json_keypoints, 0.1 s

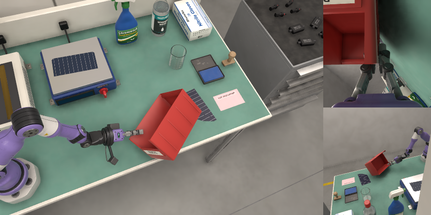R 328 -321 61, 62 -68 -39, 8 55 -83, 3. Camera -4 -462 988, 45 10 -89, 38 -92 9
{"arm": {"points": [253.6, -239.5, 108.4, 326.8, -327.6, 70.7, 328.7, -315.1, 51.9]}}

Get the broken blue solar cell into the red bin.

{"arm": {"points": [255.3, -239.9, 114.4, 328.3, -327.0, 74.6, 329.9, -315.8, 58.0]}}
